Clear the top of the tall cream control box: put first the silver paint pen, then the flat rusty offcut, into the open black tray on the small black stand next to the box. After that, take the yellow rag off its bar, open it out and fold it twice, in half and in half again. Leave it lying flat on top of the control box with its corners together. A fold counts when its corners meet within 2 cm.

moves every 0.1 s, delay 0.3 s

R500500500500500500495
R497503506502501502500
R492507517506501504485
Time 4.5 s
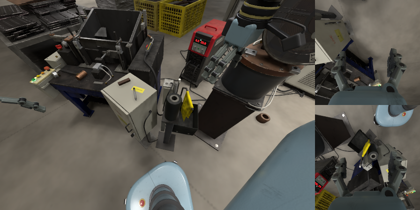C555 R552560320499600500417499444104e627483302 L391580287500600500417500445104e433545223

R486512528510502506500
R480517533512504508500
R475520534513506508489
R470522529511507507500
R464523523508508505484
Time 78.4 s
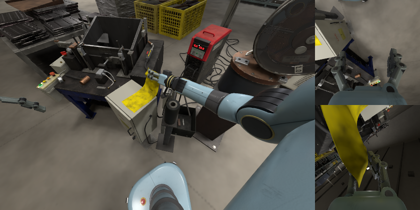C555 R487602373426516565434466433002e561554274 L391580287500600500417500445104e433544223

R488499487513496488500
R488500487513497488500
R488502486514497488500
R487502485514496487500
R486503485513496487500
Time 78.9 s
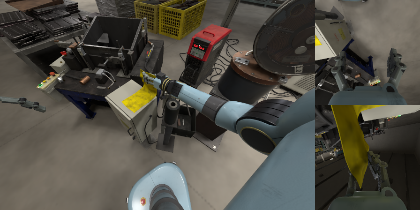C555 R480601367426516565434500425002e558555269 L391580287500600500417500445104e433544223

R486505485512496487500
R486507484512497487500
R487507484512497486500
R487508484512496486500
R487510484512495486500
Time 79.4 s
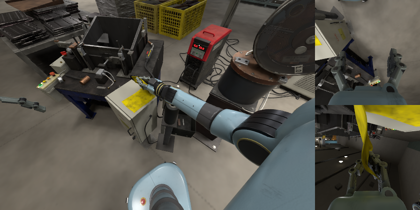C555 R473604359426518565443534425002e553556263 L391580287500600500417500445104e433544223

R486513485511495486500
R486514485511495486500
R487515485511495486500
R487518484510494486500
R487519485509494486500
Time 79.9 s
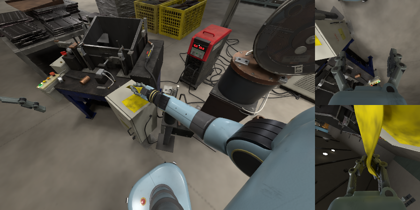C555 R466609351426522563459560431002e548556259 L391580287500600500417500445104e433544223

R488520486509494486500
R488520487508494486500
R490518487507495487500
R492513490506496491500
R495508494504498494500
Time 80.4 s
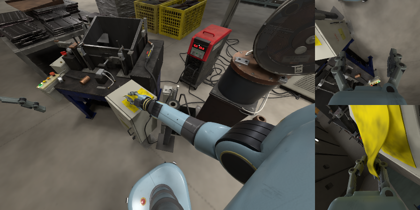C555 R459619343426530561485580442002e541555259 L391580287500600500417500445104e433545223

R498504498
R500502499500499499500
hold
hold
hold
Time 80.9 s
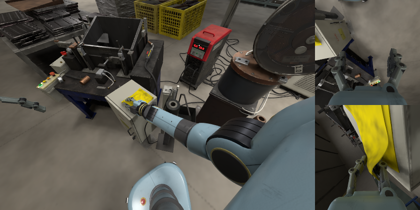C555 R456624340428534560497585448002e538554260 L391580287500600500417500445104e433545223

hold
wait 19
R500500500500500500518
hold
hold
hold
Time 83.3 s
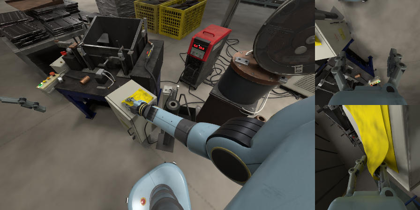C555 R456624340427534559498585448009e538554260 L391580287500600500417500445104e433544223

R499498499499500501500
R497497496496500503500
R494495492492499506507
R493493488489497509500
R496490484490496508511
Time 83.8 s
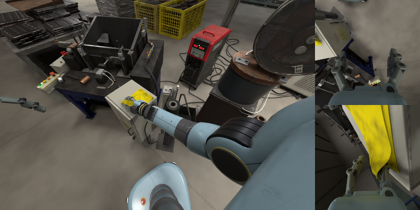C555 R455624339426535558495583444020e538554259 L391580287500600500417500445104e433544223

R506486479495494502500
R514482478500493497500
R515479494505498497500
R511477514509505500503
R510475525512508501500
